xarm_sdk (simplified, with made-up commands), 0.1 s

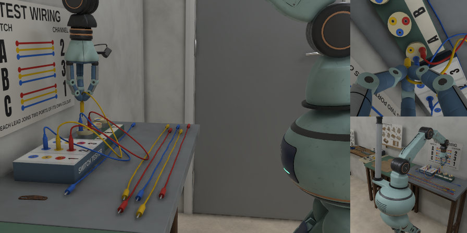R 611 -52 150, 4 -1 -100, -49 87 -3, 0, tips 0 -10 148, 6 3 148, -5 2 148. Base. Camera 224 885 308, 13 -97 -22, -99 -14 0
arm.set_servo_cartesian([610.5, -52.1, 150.3, -178.5, 2.0, -150.8])
arm.set_gripper_position(0)
arm.move_thumb(0.0, -10.4, 148.1)
arm.move_index(6.1, 3.0, 148.3)
arm.move_middle(-4.8, 1.9, 148.1)
base.move(0.0, 0.0, 0.0)

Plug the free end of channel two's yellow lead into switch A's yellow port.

arm.set_servo_cartesian([610.9, -50.7, 130.3, -178.7, 2.5, -150.6])
arm.move_thumb(0.0, -1.6, 143.8)
arm.move_index(-5.3, -3.3, 141.8)
arm.move_middle(7.0, -3.6, 141.6)
base.move(0.1, 0.0, 0.0)
